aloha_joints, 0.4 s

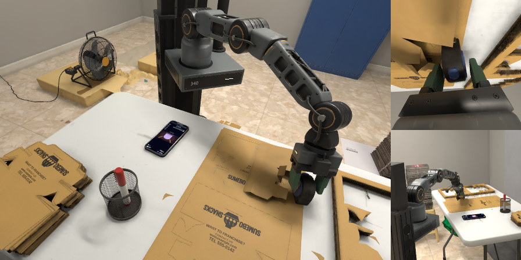R joints -7 74 35 -15 55 45, 753 50 51, 31 -17 -94, 50 86 0, 54. Torso joints 430. Camera 946 -367 514, -68 31 -66, 35 93 7
[-0.129, 1.299, 0.606, -0.263, 0.959, 0.777, 0.57, 0.430]

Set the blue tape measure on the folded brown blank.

[-0.127, 1.332, 0.577, -0.264, 0.951, 0.777, 0.57, 0.430]
